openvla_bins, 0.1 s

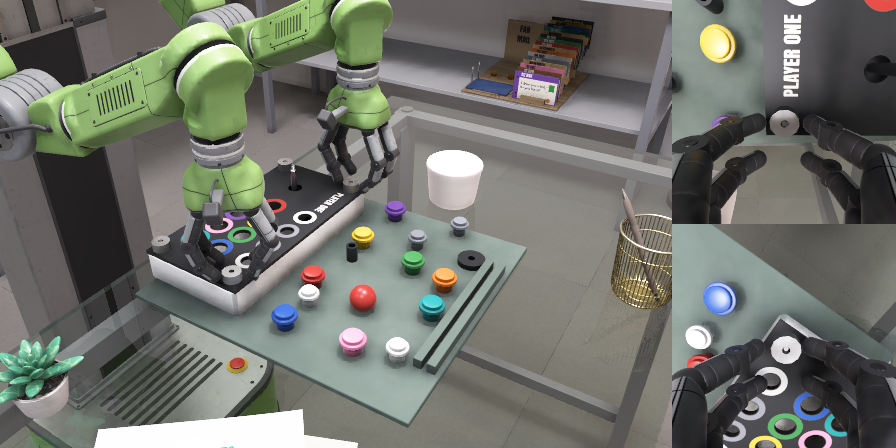R -128 48 811, 3 83 55, -100 4 -2, 31, tips 18 -23 147, 18 24 147, -18 23 147, -18 -23 147. L 34 -75 991, 2 84 55, -81 -31 50, 31, tips 19 23 147, 18 -23 147, -18 -23 147, -18 23 147. Base. Camera 551, -2 -84 -55

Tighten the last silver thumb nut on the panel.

128 128 128 128 128 128 43 128 128 128 128 128 128 128 128 128 128 128 128 128 128 128 128 128 128 43 128 128 128 128 128 128 128 128 128 128 128 128 128 128 128
